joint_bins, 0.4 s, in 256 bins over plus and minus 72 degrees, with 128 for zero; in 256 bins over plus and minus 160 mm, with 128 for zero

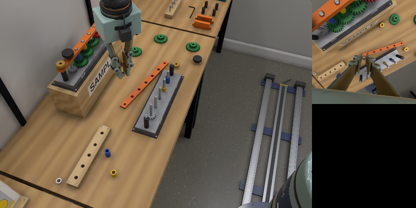R joints 15 38 108 1 33 24, 744 -192 156, 2 0 -100, -64 -77 -1, 17. Torso joints 155. Camera 379 448 878, 22 -58 -78, -94 -35 0

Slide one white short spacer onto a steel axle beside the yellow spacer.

135 122 146 128 115 180 0 128
